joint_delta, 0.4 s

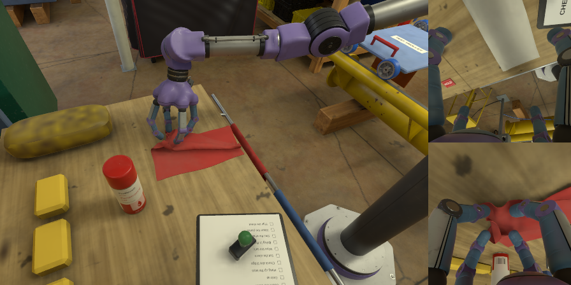R joints 60 24 27 60 -96 -82, 790 -495 27, 26 24 -93, -1 97 25, 55, tips 0 -36 178, 37 0 179, 0 38 179, -38 0 179. L joints 62 -1 52 106 154 -144, 756 277 177, -2 13 -99, 24 -96 -13, 195, tips 0 110 179, 110 0 179, 0 -110 179, -110 0 179. Camera 940 45 616, -33 -57 -75, -89 46 4

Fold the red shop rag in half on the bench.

R447508579538466536485t500507501i492500501m500491500r509500500 L501500499501499501500
